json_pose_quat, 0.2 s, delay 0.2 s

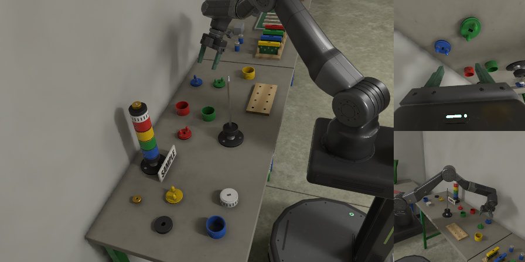R 659 -326 120, 24 46 -86, -90 43 -2, 76. Base. Camera 200 856 911, 31 -66 -69, -94 -34 -10
{"arm": {"position": [0.659, -0.326, 0.120], "rotation": [0.232, -0.518, 0.813, 0.133], "gripper": 0.076}, "base": [0.000, 0.000, 0.000]}

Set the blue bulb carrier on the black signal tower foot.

{"arm": {"position": [0.689, -0.336, 0.094], "rotation": [0.298, -0.395, 0.859, 0.133]}}
